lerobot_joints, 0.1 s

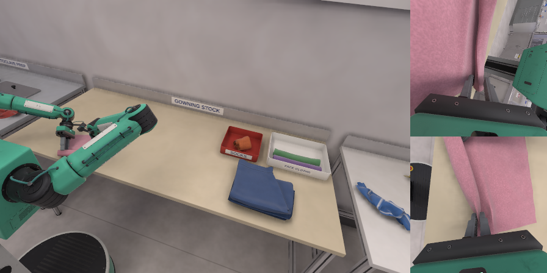R joints 114 31 -126 118 -85 43 -26, 503 -64 26, 9 29 -95, 95 27 18, 7. L joints 95 36 -115 97 -34 81 -27, 445 114 29, -74 -34 -59, -57 -16 81, 25. Torso joints 533. Base. Camera -225 -852 901, 76 18 -62, 28 -96 7
{"right_j1.pos": 113.7, "right_j2.pos": 30.7, "right_j3.pos": -125.6, "right_j4.pos": 118.3, "right_j5.pos": -84.9, "right_j6.pos": 43.0, "right_j7.pos": -26.3, "right_grip.pos": 7, "left_j1.pos": 94.9, "left_j2.pos": 36.0, "left_j3.pos": -114.8, "left_j4.pos": 96.8, "left_j5.pos": -34.0, "left_j6.pos": 81.2, "left_j7.pos": -26.7, "left_grip.pos": 23, "t1.pos": 533.5, "forward.pos": 0.0, "left.pos": 0.0, "turn_left.pos": 0.0}

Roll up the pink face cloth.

{"right_j1.pos": 113.6, "right_j2.pos": 30.7, "right_j3.pos": -125.6, "right_j4.pos": 118.3, "right_j5.pos": -84.9, "right_j6.pos": 43.0, "right_j7.pos": -26.4, "right_grip.pos": 6, "left_j1.pos": 95.8, "left_j2.pos": 36.4, "left_j3.pos": -114.5, "left_j4.pos": 98.3, "left_j5.pos": -33.9, "left_j6.pos": 80.9, "left_j7.pos": -25.5, "left_grip.pos": 35, "t1.pos": 533.4, "forward.pos": 0.0, "left.pos": 0.0, "turn_left.pos": 0.0}
